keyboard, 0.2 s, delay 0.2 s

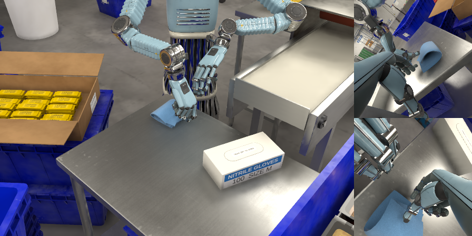R 14 833 1131, -44 81 38, 62 58 -53, 20, tips 17 58 128, 16 119 127, 7 69 81, -10 63 72, -20 60 63. L 122 787 1255, 14 98 -11, 62 0 79, 108, tips 16 -23 126, 25 -155 128, 7 -155 127, -11 -156 122, -28 -156 103. Camera 881, 0 61 79, 100 0 0

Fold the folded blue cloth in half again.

R> a11 w9
